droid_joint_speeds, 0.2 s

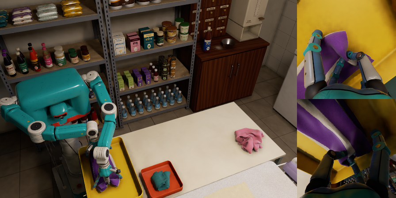R joints 94 0 -75 55 89 -84 -99, 451 121 70, 1 4 -100, -99 14 0, 2, tips 0 -6 121, 75 0 122, 0 9 121, -76 0 121. L joints 83 16 -70 39 -104 74 30, 650 96 32, 22 -3 -98, 97 -14 22, 2, tips 0 7 124, 75 0 122, 0 -8 122, -83 0 119. Torso joints 404. Base. Camera 1453 -70 1307, -67 37 -64, 50 87 -2

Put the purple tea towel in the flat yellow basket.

[-0.07, 0.00, -0.02, 0.05, -0.04, 0.06, 0.03, 1.00, 0.000, 0.000, 0.000, 0.000, 0.000, 0.000, 0.000, 0.000, 0.000, 0.000, 0.000, 0.000, 0.01, -0.08, -0.01, -0.18, 0.00, -0.05, -0.10, 1.00, 0.000, 0.000, 0.000, 0.000, 0.000, 0.000, 0.000, 0.000, 0.000, 0.000, 0.000, 0.000, 0.000, 0.000, 0.000, 0.00]
